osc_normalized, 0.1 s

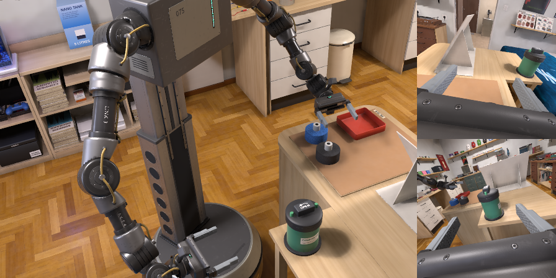R 467 -346 919, 36 93 -7, 93 -36 -6, 110. L 464 374 917, 79 -58 -17, -60 -80 -4, 110. Base. Camera 1030 -923 1951, -55 56 -62, 76 64 -10

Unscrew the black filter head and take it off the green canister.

[-0.001, -0.001, -0.049, 0.000, 0.000, 0.000, -1.00, -0.001, -0.001, -0.055, 0.000, 0.000, 0.000, -1.00, 0.000, 0.000, 0.000]
